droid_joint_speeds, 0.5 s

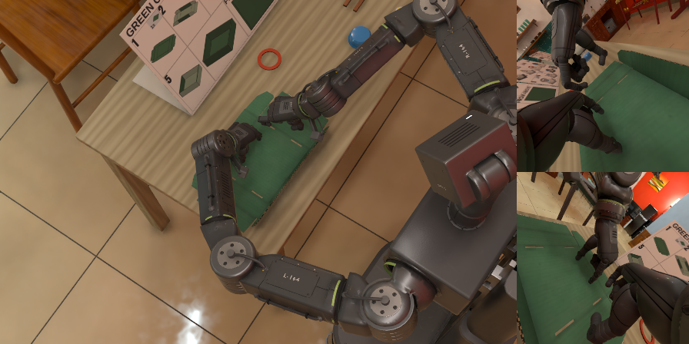R joints 89 39 -109 111 43 -50 66, 527 -71 61, 5 1 -100, 89 45 5, 30, tips 13 10 91, 13 69 91, 5 37 62, -8 34 55, -18 33 50. L joints 77 20 -94 65 113 -53 -58, 569 7 23, 0 0 -100, 0 100 0, 35, tips 15 -9 107, 14 -78 107, 5 -37 63, -9 -34 56, -18 -33 50. Torso joints 679. Base. Camera 34 488 1709, 27 -25 -93, -81 -59 -8

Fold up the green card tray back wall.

[-0.05, -0.56, 0.01, -1.22, 1.27, 0.18, -1.48, 0.63, 0.000, 0.000, 0.000, 0.000, 0.000, 0.000, 0.000, 0.000, 0.000, 0.000, 0.000, 0.000, 0.000, 0.000, 0.000, 0.05, 0.42, -0.20, 0.85, -0.32, 0.30, 0.49, 0.27, -0.006, 0.038, -0.009, -0.002, -0.017, -0.006, 0.000, 0.000, 0.000, 0.000, 0.000, 0.000, 0.000, 0.000, 0.000, -0.001, 0.000, 0.000, 0.000]
